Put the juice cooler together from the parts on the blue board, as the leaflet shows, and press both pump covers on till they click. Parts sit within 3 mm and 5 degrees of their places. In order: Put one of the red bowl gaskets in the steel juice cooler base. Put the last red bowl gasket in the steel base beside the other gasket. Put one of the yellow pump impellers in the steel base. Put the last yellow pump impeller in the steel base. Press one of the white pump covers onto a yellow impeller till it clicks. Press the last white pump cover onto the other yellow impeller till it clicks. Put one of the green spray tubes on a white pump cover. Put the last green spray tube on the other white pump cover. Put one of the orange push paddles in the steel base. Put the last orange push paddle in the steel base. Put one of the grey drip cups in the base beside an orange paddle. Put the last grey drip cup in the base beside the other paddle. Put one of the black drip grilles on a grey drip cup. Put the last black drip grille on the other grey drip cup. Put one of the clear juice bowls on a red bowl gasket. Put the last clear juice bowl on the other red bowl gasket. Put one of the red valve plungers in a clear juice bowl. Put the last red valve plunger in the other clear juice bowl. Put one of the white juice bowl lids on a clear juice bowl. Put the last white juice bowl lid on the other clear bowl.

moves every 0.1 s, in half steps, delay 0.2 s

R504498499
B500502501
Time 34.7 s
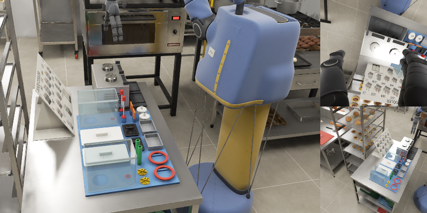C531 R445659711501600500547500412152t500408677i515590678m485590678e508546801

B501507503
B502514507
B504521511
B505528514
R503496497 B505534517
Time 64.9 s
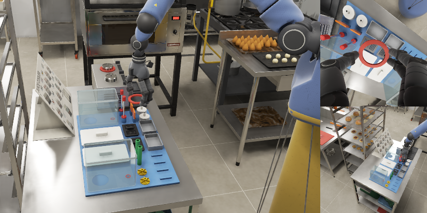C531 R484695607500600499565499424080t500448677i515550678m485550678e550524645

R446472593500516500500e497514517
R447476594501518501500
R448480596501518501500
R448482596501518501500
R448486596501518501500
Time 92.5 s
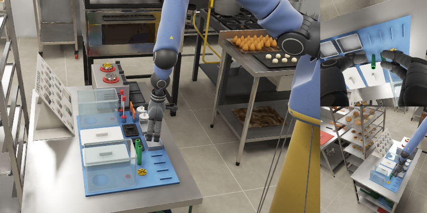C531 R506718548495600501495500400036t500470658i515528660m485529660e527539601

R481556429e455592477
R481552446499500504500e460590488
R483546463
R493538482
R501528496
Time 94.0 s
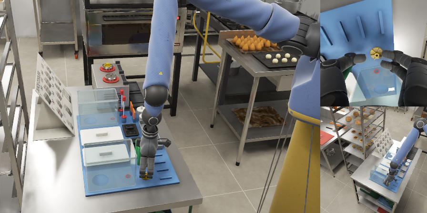C531 R502739524498600499500499400036t500470658i515528660m485529660e515562586

hold
hold
R501514501
R500528503
R500530503e492528480
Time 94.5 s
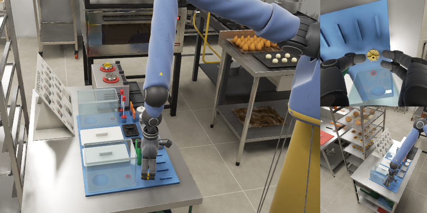C531 R503740523499600499501499400036t500470658i515528660m485529660e515563585

R501524499
R503512500
hold
hold
Rt500503500i500496500m500496500
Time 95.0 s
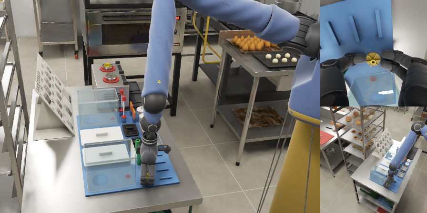C531 R502746523499600499501499400036t500470658i515528660m485529660e514566583

Rt500507500i500494500m500493500
Rt500501500i500499500m500499500
Rt500502499i500499499m500498499
Rt500503499i500499500
Ri500498499m500497499
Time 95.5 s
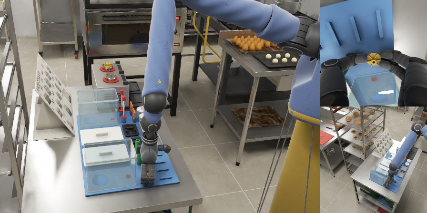C531 R502746523499600499501499400029t500473658i515525659m485526659e514566583

hold
Rt500503499i500498500m500496499
hold
hold
Rt500504499
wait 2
R504480499
R504460501
R510450518i500499500m500494498
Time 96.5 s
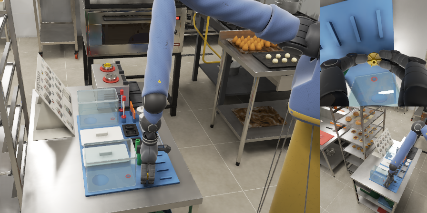C531 R502745523499600499501499400027t500474658i515522659m485526660e514565583

R517450537
R522448560e517454545
R524446575e530426521
R522444582e532428530
R518448584e528448557
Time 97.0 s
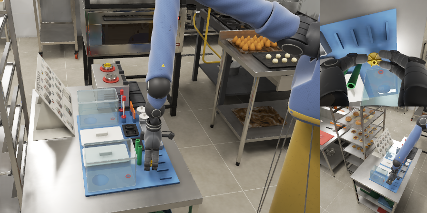C531 R506732535499600498501498400027t500474658i515521659m485526660e519552595

R512452589e528460574
R506452592e531460571
R497450593e535456564
R491450593e538456558
R481454595501498499500e538458553
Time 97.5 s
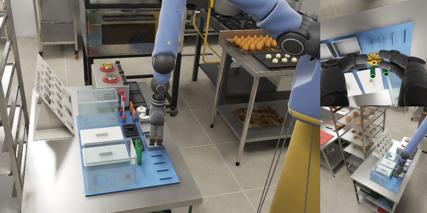C531 R509719559499600498501498400027t500474658i515521659m485526660e530537614

R472456595e536462543
R463458593e532468536
R457460590e528474531
R451464587e522480526
R446464587e520486523
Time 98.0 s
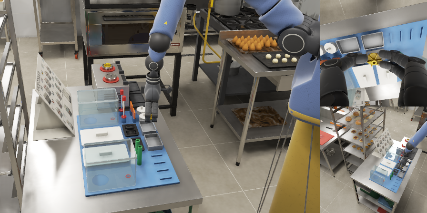C531 R500708584500600498502498400027t500474658i515521659m485526660e541525626

R444466586e514494520
R443468584e508498517
R443470584e504502516
R441472586501498501500e500508514
R443474587e497512514
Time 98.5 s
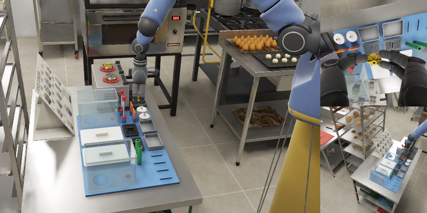C531 R485699608500600498501498400027t500474658i515521659m485526660e547520632

R441474586e493516516
R443474587e490520515
R447476589e487522515
R450476592e486526517
R451478593e483528517
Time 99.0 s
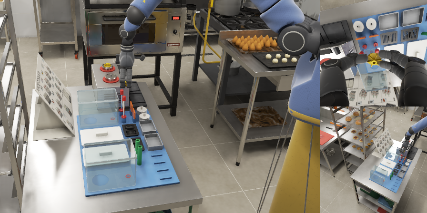C531 R469693632500600498502498400027t500474658i515521659m485526660e548522636

R454482593
R454484593
R456492594
R458500597501498501500
R465518585
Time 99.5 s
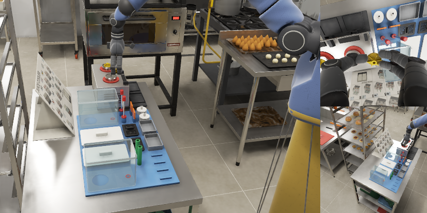C531 R455690657500600498502498400027t500474658i515521659m485526660e545528642

R474536565
R486544539
R498540516e472550505
R506524500
R504506499
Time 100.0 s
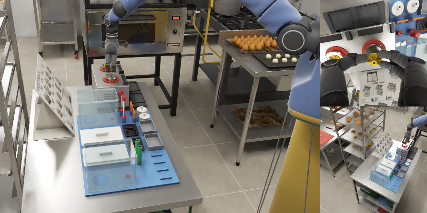C531 R449699672500600498503498400027t500474658i515521659m485526660e540540647

hold
R504496501500500500500
hold
R503498500
R504498499500500503500
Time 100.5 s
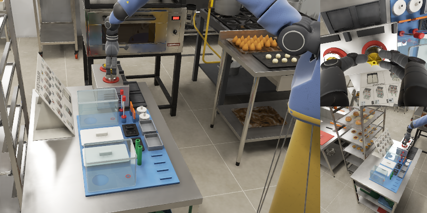C531 R449700672500600498503498400027t500474658i515521659m485526660e539541647

R504500499500500508500
R506500497498500513500
R506500500500500514500
R506500500500500511500
R503502500
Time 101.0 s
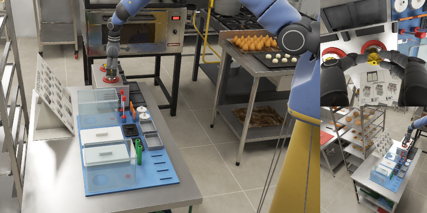C531 R449701672492600498503499400027t500474658i515521659m485526660e542539649

R503504500
R503504500
R503502500
R503500500
R504502501
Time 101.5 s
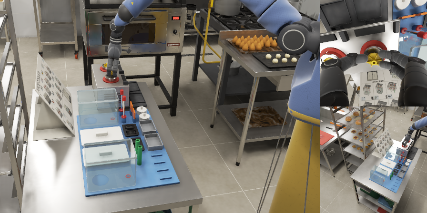C531 R449703672490599498503499400027t500474658i515521659m485526660e542539650

R504504501
R503506500
R503506500
R503506500
R504506501
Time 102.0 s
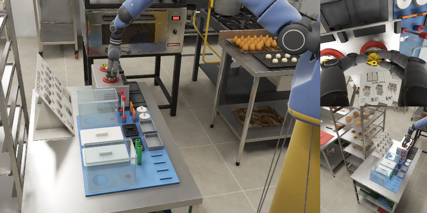C531 R449705672490599498503498400027t500474658i515521659m485526660e541541651

R504496501
hold
hold
hold
hold
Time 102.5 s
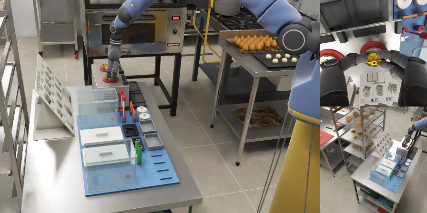C531 R449705672490599498503498400026t500475658i515521659m485526660e541541651

hold
Rt500502499m500496498
Rt500501500m500499500
Rt500499500i500501500m500501500
Rt500497500i500503500m500503500
Rt500496500i500504500m500504500
Rm500502500
Rt500498500
Rt500498500
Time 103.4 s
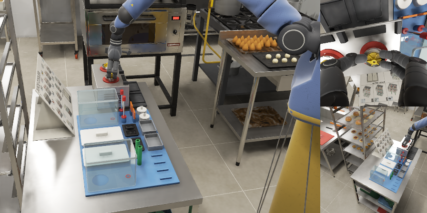C531 R449705672490599498503499400032t500472658i515524659m485529660e541541651

R503490500t500499500
R503476500
R503460500i500503501
R504444501
R504440501i500503501
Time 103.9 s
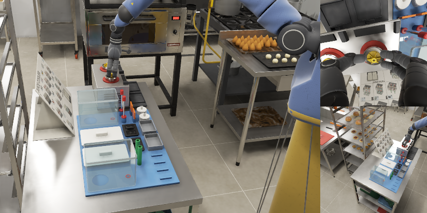C531 R449701672490599498503499400035t500470658i515525659m485529660e543538650

R503446500t500500501
R503462500
R501480501
hold
hold
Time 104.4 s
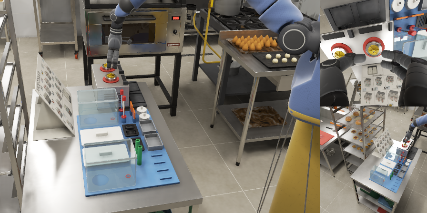C531 R449690672490599498503499400036t500470659i515528660m485529660e547531649

hold
hold
hold
R506494500
R506494500
hold
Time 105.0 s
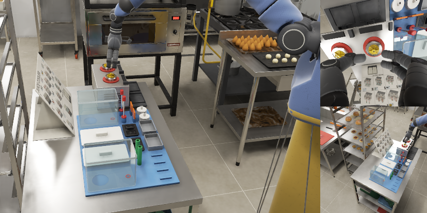C531 R449690672490599498503499400036t500470659i515528660m485529660e547531649

hold
Ri500501501
Rt500492505i500509506m500507505
Rt500467513i500534514m500533513
Rt500438508i500566509m500565509
Rt500427493i500571496m500570496
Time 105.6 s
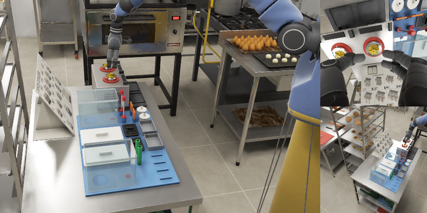C531 R449690672490599498503499400060t500458666i515540668m485541668e547531649

Rt500448486i500554486m500554486
hold
Rt500490493i500511493m500512493
Rt500495497
Ri500502499m500502499
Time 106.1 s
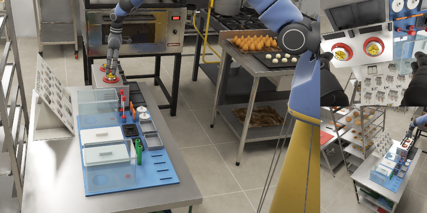C531 R450690672490599498503499400152t500384658i515617661m485617661e547531649

R513488496
R528480489499498499500t500503503i500497502m500497502
R554488475500494497500t500511510i500487509m500487509e506484489
R578504462501494496500t500512510i500488508e506482483
R591524453500494494500t500513510i500490506m500490506e504488487
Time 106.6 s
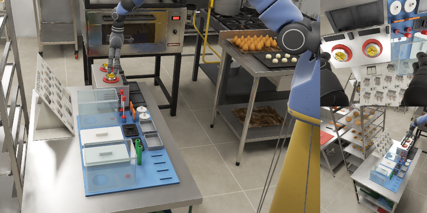C531 R455688669491600498505498400152t500385660i515614663m485614663e550526648

R592536454500492494500t500512509i500490507m500490507
R585554458500490494500t500511508i500487509m500486509
R575568460499490493500t500512507i500487508m500487508
R564580462500490492500t500513504i500485505m500486505
R555588462500490492500t500510502i500485502m500487502e451556495
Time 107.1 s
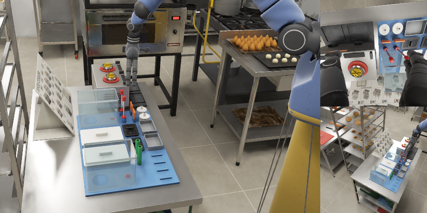C531 R478700656496600498513499401152t500404675i515596676m485595676e551524645

R546588464500490494500i500488501m500489501
R538584468500490494500t500499500i500488500m500488500
R527568479t500501500i500489500m500489500
R513548493t500510500i500489500m500489500
R503522500t500511500i500489500m500489500
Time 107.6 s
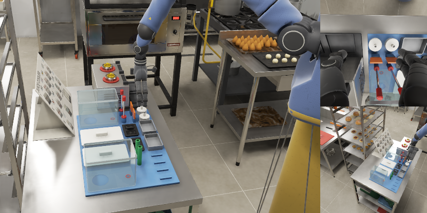C531 R488724648502600498521498402138t500413677i515573678m485574678e541537645

R504506501t500511500i500489500m500489500
Rt500509500i500489500m500489500
Rt500509500i500489500m500489500
Rt500509499i500488500m500489500
Rt500510499i500488500m500488500
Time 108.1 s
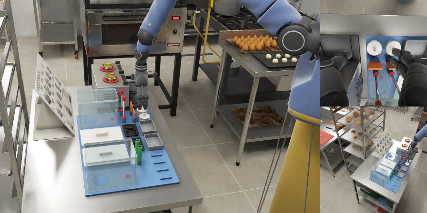C531 R489727648502600498521498402104t500430677i515557678m485557678e539540646

Rt500510500i500488500m500488500
R500498500t500510500i500488500m500488500
Rt500510500i500488500m500488500
Rt500510500i500488500m500488500
Rt500512500i500487500m500487500
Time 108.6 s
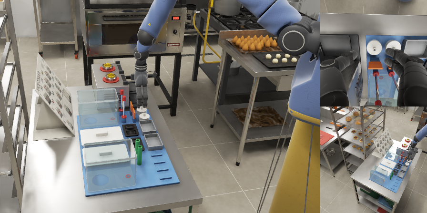C531 R488727648502600498521498402070t500446677i515538678m485539678e539540646

Rt500512500i500489500m500488500
Rt500512500i500494500m500494500
Rt500512500i500497500m500496500
Rt500512500
Rt500501500i500498500
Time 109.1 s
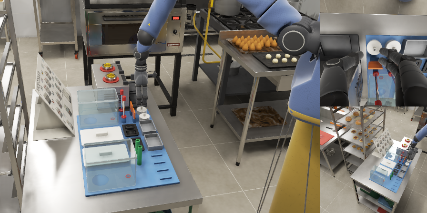C531 R488727648502600498521498402038t500464677i515525678m485525678e539540646

Rt500502499i500496499m500496499
R504500501t500505500i500495500m500495500
R503514500t500505500i500499500m500499500
R504528499500498500500t500503499i500497499m500497499
R504532499t500503500i500499500m500498500
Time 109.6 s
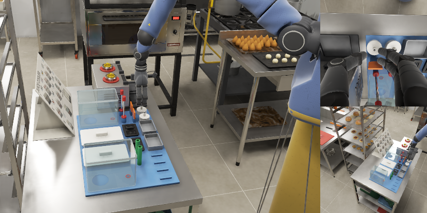C531 R488729647502600498521498402026t500473677i515520678m485521678e538542647

R503526500t500504500i500499500
R501510501
R504500501t500504500
Rt500502499i500497499m500497499
Rt500505498i500495498m500494498
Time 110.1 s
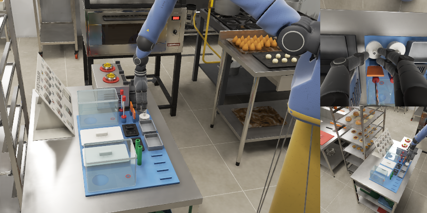C531 R488735647502600498522498402020t500477676i515519678m485519678e536546648

Rt500504500i500496500m500495500
Rt500502501
Rt500502501i500498501m500497501
Rt500503501i500496501m500496501
Rt500504500i500496500m500495500
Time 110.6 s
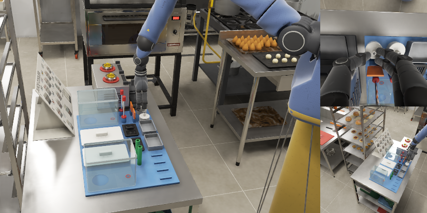C531 R488735647502600498522498402010t500482676i515515678m485513678e536546648

Rt500504500i500495500m500494500
Rt500501500i500499500m500499500
Rt500503498i500496498m500498498
Rt500507497i500494497m500496497
Rt500509496i500492497m500494497
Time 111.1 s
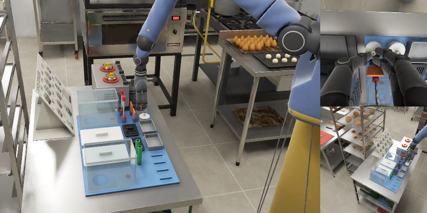C531 R489735647502600498522498402003t500485676i515512678m485508678e536546648

hold
Ri500492497
hold
Ri500491497
hold
hold
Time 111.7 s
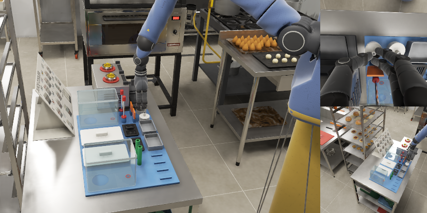C531 R489735647502600498522498402000t500487675i515512678m485503675e536546648

R503484500
R503464500e504484490
R500440511
R497422528
R493414547
R487414564
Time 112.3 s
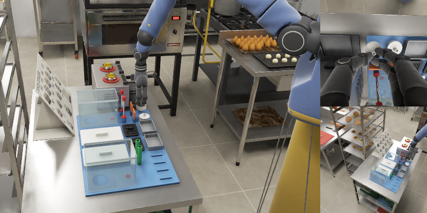C531 R488724650502600498522498402000t500487675i515512678m485503675e541537645

R480418571499498499500
R473420572e518476499
R467422569500498500500
R460422565
R449426562
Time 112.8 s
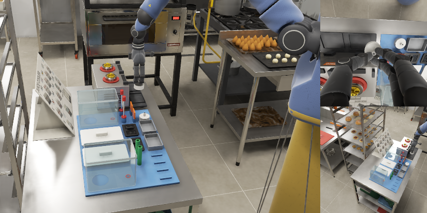C531 R482702668502600498523497403000t500487675i515512678m485503675e549526645

R436434560501498499500
R429448559
R423460559
R419468560e462558512
R418476562e457568514
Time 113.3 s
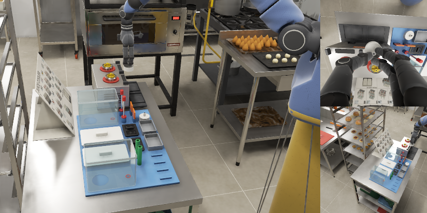C531 R464687685503600498524497403000t500487675i515512678m485503675e548528647

R416480560500498503500t500506498i500490496e455580519
R418486559e455590522
R429496553e457592522
R445506541e462586521
R467518524503500503500e470570515
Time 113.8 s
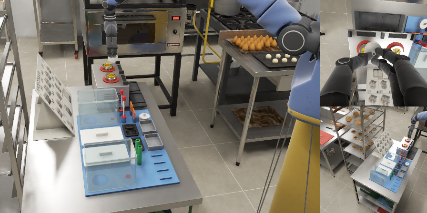C531 R441683701503600497525497403000t500487676i515512678m485503675e539545651

R490526510
R503522500
R504506499
hold
hold
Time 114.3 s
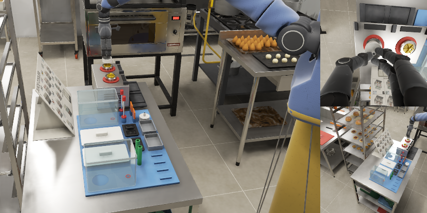C531 R436688704502600498525498403000t500487676i515512678m485503675e536552653

R503498500
R503504500496500499500
R506508500492500497500
R506510500492500497500
R506510500493500499500
R504510499
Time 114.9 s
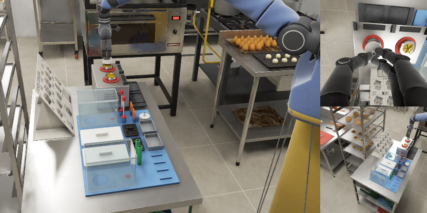C531 R437690704503600495525494403000t500487676i515512678m485503675e536556655

R503510500
R503506500
hold
hold
hold
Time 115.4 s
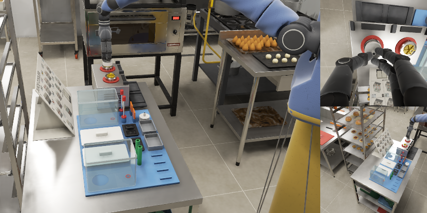C531 R437693704504600492525492404000t500487676i515512678m485503675e535558657

hold
hold
R504496499
Ri500489495m500499500
hold
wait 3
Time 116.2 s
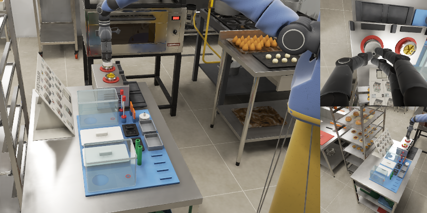C531 R437693704504600492525492403000t500487676i515512678m485502675e536558657

hold
R503498500
R503500500
R503502500
R503502500
R503502500
R504502499
R506502500
